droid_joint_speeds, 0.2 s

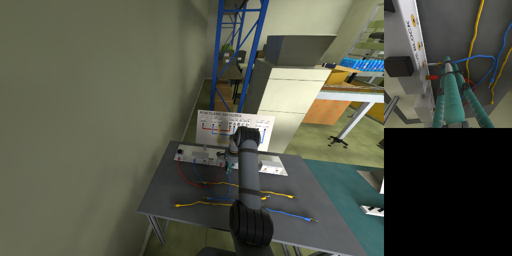R joints -12 13 58 83 -11 46 33, 650 21 51, 0 1 -100, -73 -68 0, 18. Torso joints 855. Base. Camera 27 184 856, 80 14 -58, 17 -99 0

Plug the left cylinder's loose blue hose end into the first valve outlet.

[0.00, 0.00, 0.00, 0.00, 0.00, 0.00, 0.00, 0.91, 0.000, 0.000, 0.000, 0.00]
